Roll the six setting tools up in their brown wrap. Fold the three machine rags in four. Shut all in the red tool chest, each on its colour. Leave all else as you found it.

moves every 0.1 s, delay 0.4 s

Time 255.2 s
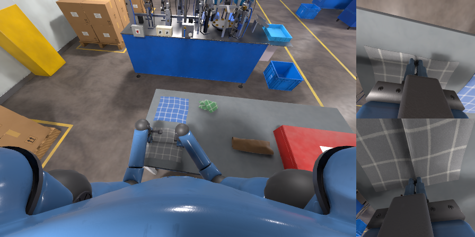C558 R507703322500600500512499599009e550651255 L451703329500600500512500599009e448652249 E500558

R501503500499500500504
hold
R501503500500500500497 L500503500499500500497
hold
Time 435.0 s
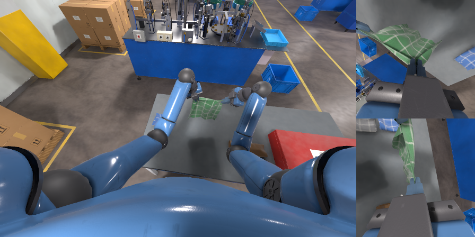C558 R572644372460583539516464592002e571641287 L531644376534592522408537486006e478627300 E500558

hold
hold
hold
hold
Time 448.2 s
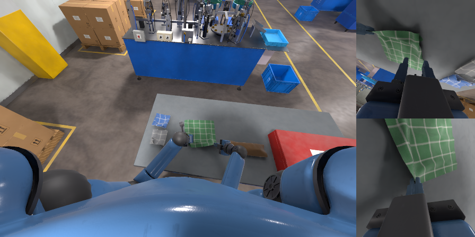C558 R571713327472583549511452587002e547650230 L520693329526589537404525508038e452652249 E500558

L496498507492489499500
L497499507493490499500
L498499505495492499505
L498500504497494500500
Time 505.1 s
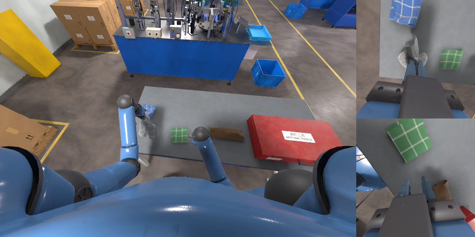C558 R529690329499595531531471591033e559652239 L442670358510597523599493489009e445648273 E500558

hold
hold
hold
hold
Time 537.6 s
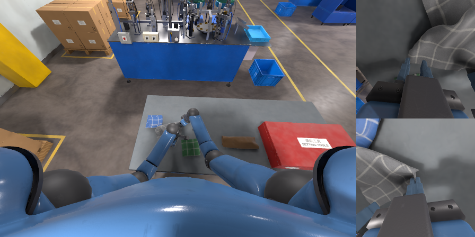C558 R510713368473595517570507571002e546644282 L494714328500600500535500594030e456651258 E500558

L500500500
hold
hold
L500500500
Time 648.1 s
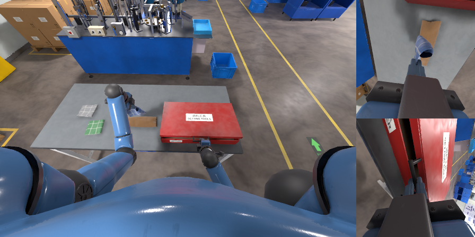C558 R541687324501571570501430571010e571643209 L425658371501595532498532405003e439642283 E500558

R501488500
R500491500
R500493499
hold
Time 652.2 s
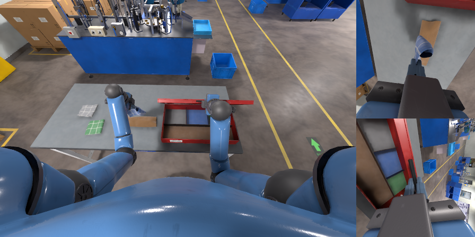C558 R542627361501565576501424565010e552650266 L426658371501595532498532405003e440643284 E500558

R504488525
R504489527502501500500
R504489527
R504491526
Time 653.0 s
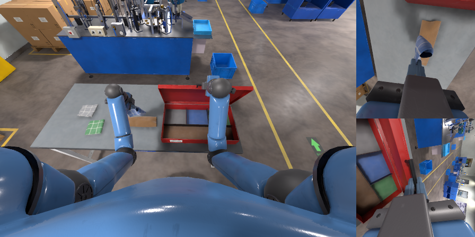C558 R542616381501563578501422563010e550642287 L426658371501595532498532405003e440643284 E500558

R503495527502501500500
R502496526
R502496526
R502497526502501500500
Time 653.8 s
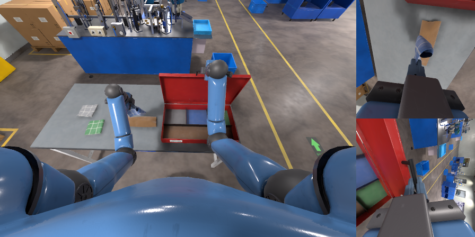C558 R543611404502561579501421561010e549632302 L426658371501595532498532405003e440643284 E500558

R502499506
hold
hold
hold
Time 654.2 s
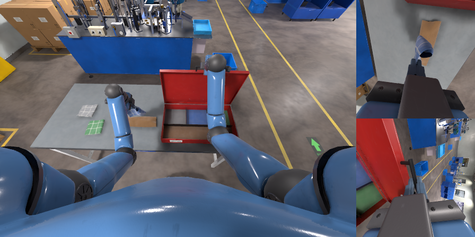C558 R543610413502560580501420560010e549628307 L426658371501595532498532405003e440643284 E500558

R502499501
R502499503
R502499504
R502499505
R502499505
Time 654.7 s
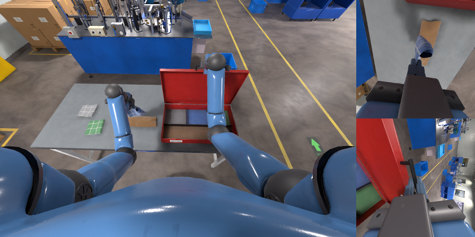C558 R543610414502560580501420560010e549627307 L426658371501595532498532405003e440643284 E500558

R502499505500500500500
R502499505
R501499506
R501499506
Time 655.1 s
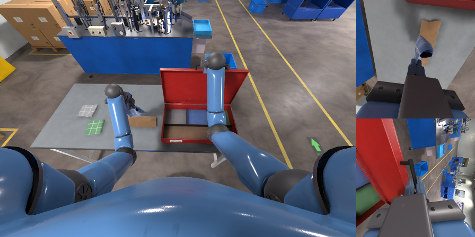C558 R543610416502560580501420560010e549626308 L426658371501595532498532405003e440643284 E500558

R501499506
R501500505500500500500
R501500505
R501500505
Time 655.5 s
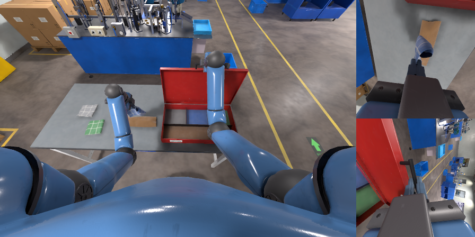C558 R543611419502561580501420561010e549625310 L426658371501595532498532405003e439643284 E500558

R501501505500500500500
R501501505
R501501505
R502501506500500500500
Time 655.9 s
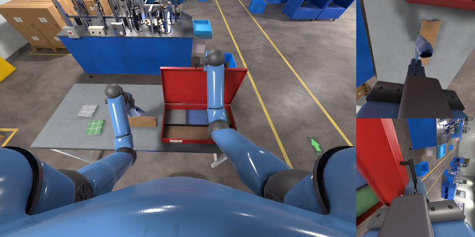C558 R543611421502561579501421561010e549623311 L426658371501595532498532405003e440643284 E500558

R501499498
hold
hold
hold
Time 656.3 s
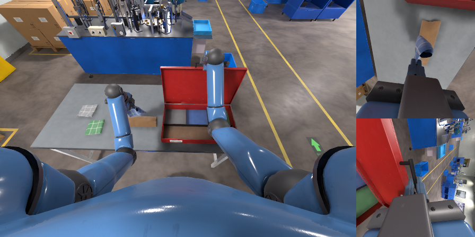C558 R543611424502561579501421561010e549622313 L426658371501595532498532405003e440643284 E500558

hold
hold
hold
hold
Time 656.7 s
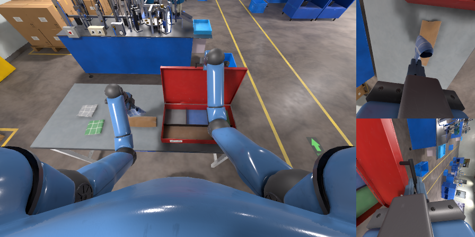C558 R543611423502561579501421561010e549622312 L426658371501595532498532405003e439643284 E500558

hold
hold
hold
hold
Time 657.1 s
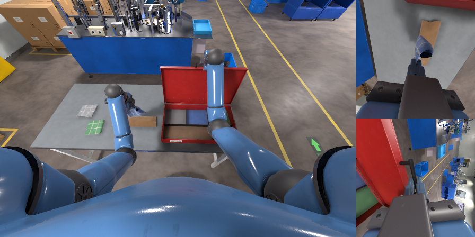C558 R543611423502561579501421561010e549622312 L426658371501595532498532405003e440643284 E500558

hold
hold
hold
hold
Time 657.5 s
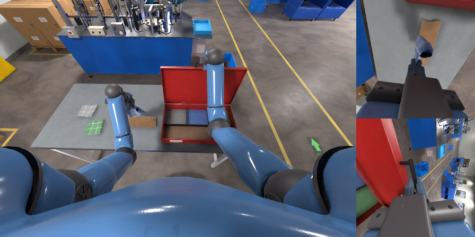C558 R543611423502561579501421561010e549622312 L426658371501595532498532405003e440643284 E500558

hold
hold
hold
R501500499
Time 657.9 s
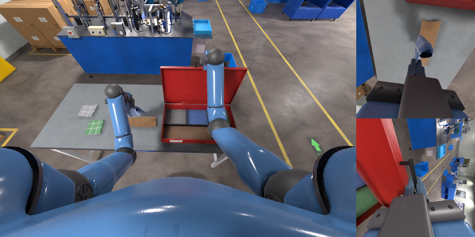C558 R543611423502561579501421561010e549622312 L426658371501595532498532405003e440643284 E500558

R502501501
R502502503499500500500
R503502505
R503503506499500500500
R503503507
R502504506499500500500
R502504505
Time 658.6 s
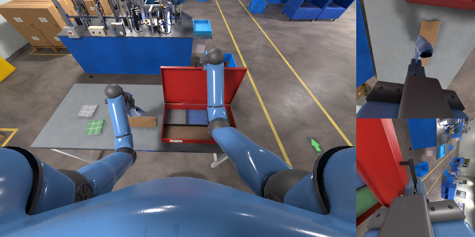C558 R543611424502561579501421561010e549622313 L426658371501595532498532405003e440643284 E500558

R502504505
R502504506499500500500
R502504506
R502504506
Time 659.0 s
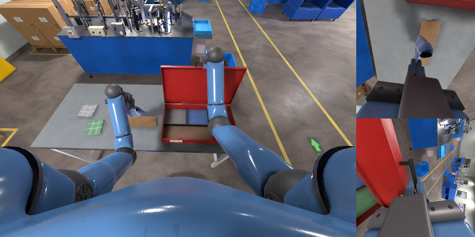C558 R543612426501562578501422562010e549620315 L426658371501595532498532405003e440643284 E500558

R502504506
R502504505499500500500
R501498499500500500500
hold
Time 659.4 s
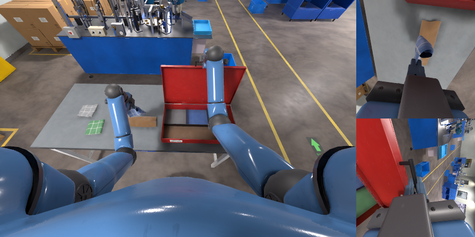C558 R543612429501563578501422563010e549618316 L426658371501595532498532405003e440643284 E500558

hold
R501499500
hold
hold
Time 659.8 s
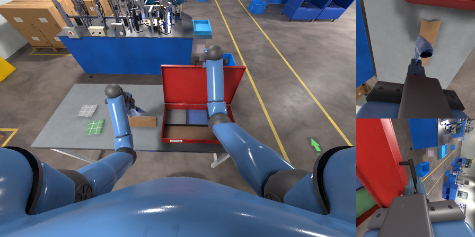C558 R543612430501563578501422563010e549618317 L426658371501595532498532405003e440643285 E500558

hold
hold
hold
hold
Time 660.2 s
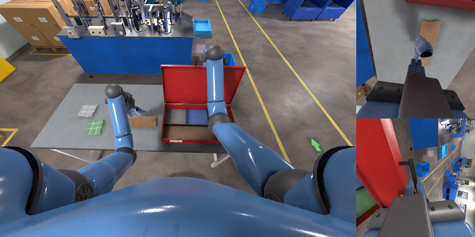C558 R543612430501563578501422563010e549617317 L426658371501595532498532405003e440643284 E500558

hold
hold
hold
hold
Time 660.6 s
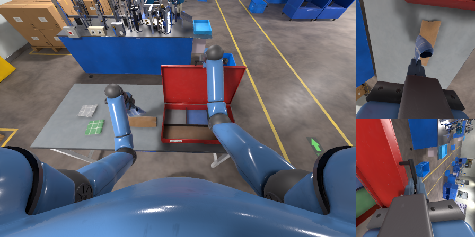C558 R543612430501563578501422563010e549617316 L426658371501595532498532405003e440643284 E500558

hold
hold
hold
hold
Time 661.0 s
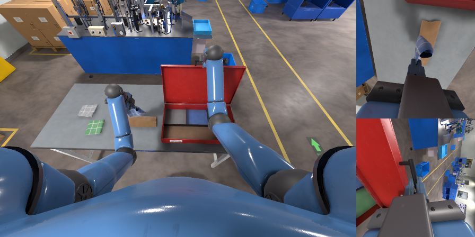C558 R543612430501563578501422563010e549617317 L426658371501595532498532405003e440643284 E500558

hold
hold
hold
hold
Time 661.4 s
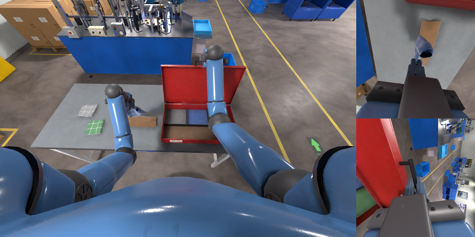C558 R543612430501563578501422563010e549617317 L426658371501595532498532405003e440643284 E500558

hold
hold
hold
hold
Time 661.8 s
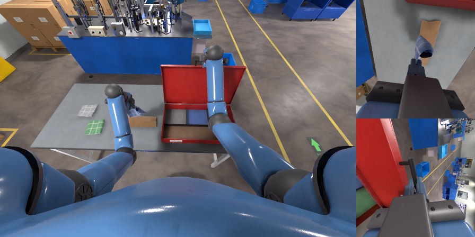C558 R543612430501563578501422563010e549617317 L426658371501595532498532405003e440643284 E500558

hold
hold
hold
R501499502
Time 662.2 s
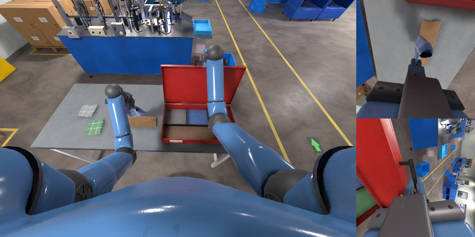C558 R543612430501563578501422563010e549617317 L426658371501595532498532405003e440643284 E500558

R500500505
R501501507
R501499501500500500500
hold
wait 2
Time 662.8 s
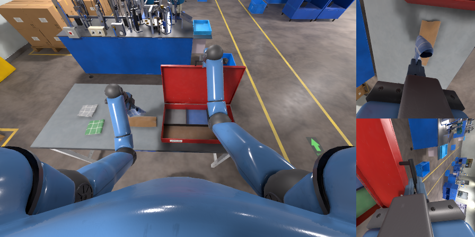C558 R543612431501563578501422563010e549617318 L426658371501595533498533405003e439643285 E500558

hold
hold
R500499501
hold
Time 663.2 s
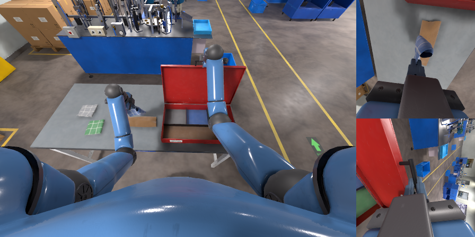C558 R543612430501564577501423564010e549617317 L426658371501595532498532405003e440642284 E500558

R500499500500500500500
hold
hold
hold
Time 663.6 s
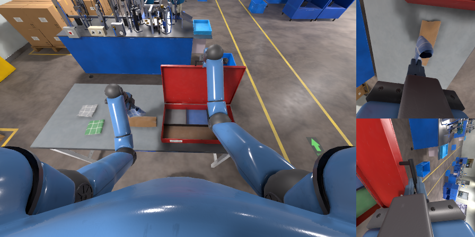C558 R543612430501564577501423564010e549617317 L426658371501595532498532405003e439643284 E500558

R501500500500500500517
hold
hold
hold
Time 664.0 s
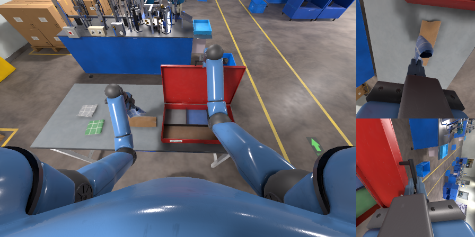C558 R543612430501564577501423564010e549617317 L425658371501595532498532405003e439643284 E500558

hold
hold
hold
hold
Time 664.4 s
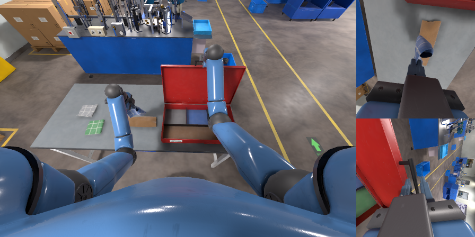C558 R543612430501564577501423564027e549617317 L425658371501595532498532405003e439643284 E500558

hold
hold
hold
R499491492501500500500
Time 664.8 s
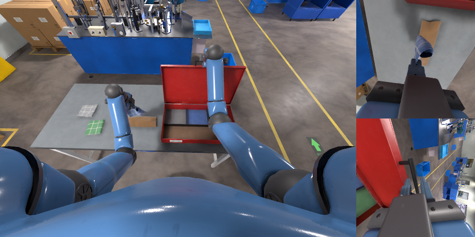C558 R543612430501564577501423564027e549617317 L425658371501595532498532405003e439643284 E500558

R498482483
R499481475
R501485470499500500504
R505494468497500500500
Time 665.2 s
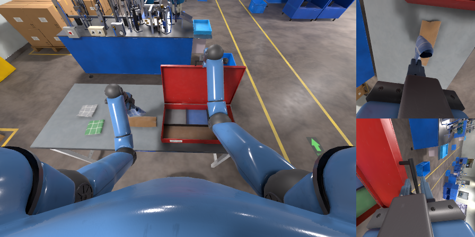C558 R543612429501564577501423564027e549617317 L425658371501595532498532405003e439643284 E500558

R509503467496499500500
R514510465496499500500
R518512464496500500500
R522514463495500500500
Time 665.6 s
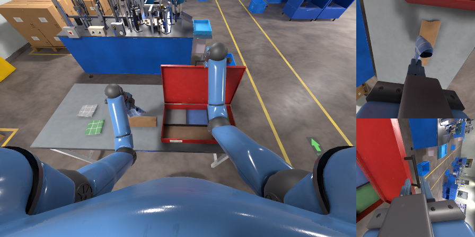C558 R543605418501564577501423564028e549620314 L426658371501595532498532405003e439643284 E500558

R523515462495499500500
R523516464495499500500
R523517466495500500505
R521519468495500500500
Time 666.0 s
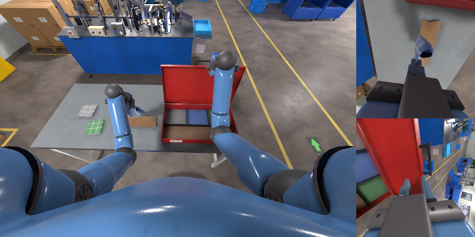C558 R550609402501568573500427568031e552628307 L425658371501595532498532405003e439643284 E500558

R519519470495500500504
R519520471494500500500
R520521471494500500505
R521522472494500500500
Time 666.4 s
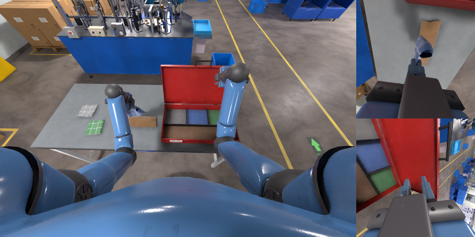C558 R560616387500573569500431573031e557635298 L425658371501595532498532405003e439643284 E500558

R522524473494500500500
R521526474495500500500
R520527475495500500500
R520527476494500500500
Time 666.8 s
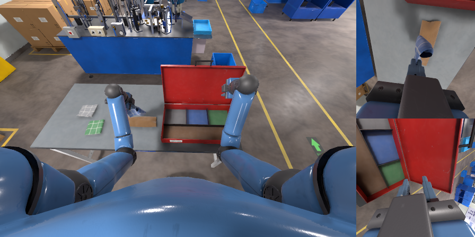C558 R569625374500578562500438578035e561641289 L425658371501595532498532405003e439643284 E500558

R521527477494500500504
R521529477495500500500
R521529478495501499500
R520528481495501499500
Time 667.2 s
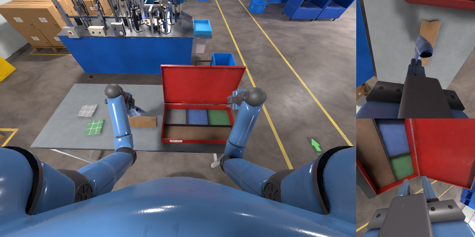C558 R578637363500583556500444583036e564646278 L425658371501595532498532405003e439643284 E500558

R518526484496500500500
R514521488496500500500
R510515493497500500505
R505508497
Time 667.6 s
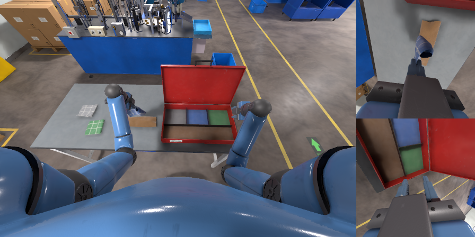C558 R587650353500587549500451587040e564649267 L425658371501595532498532405003e439643284 E500558

hold
hold
R500499500500500500497
hold
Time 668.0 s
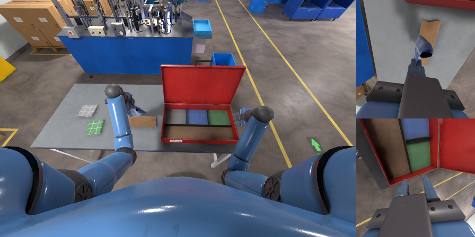C558 R593659349500589545500455589040e564650262 L425658371501595532498532405003e439643284 E500558

hold
R500500499500500500507 B501499499
B504491494
B510478485
B516466477
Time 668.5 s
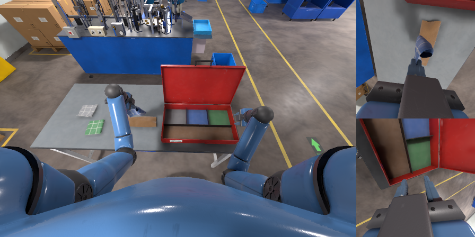C558 R593659349500589545499455589045e564650262 L425658371501595532498532405003e439643284 E500558

B519459472
B519459472
B515466477
R497497498 B509480486
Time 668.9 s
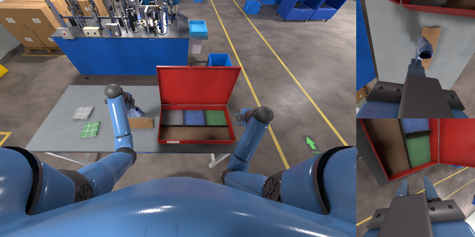C558 R594658349501589545499455589042e565650263 L427658372502594533499533406003e440643284 E500558

hold
hold
R492495497
hold
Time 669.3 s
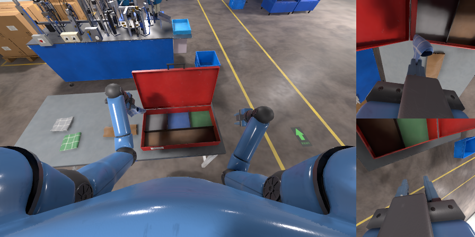C558 R592660347499590544500456590042e559650260 L424658370500595532498532405003e434642281 E500558

hold
hold
hold
hold
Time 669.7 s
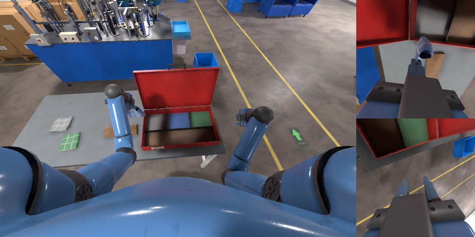C558 R594658349500589545499455589042e567650263 L426658371502595533499533405003e442643285 E500558

hold
hold
B500500500
hold
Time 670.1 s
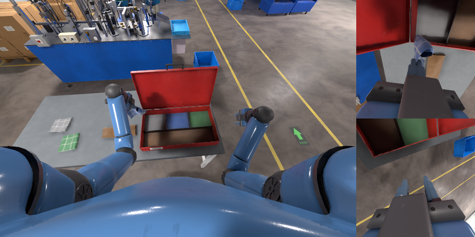C558 R593659348499589545500455589042e563650262 L425658371501595532498532405003e438642283 E500558

hold
hold
hold
hold
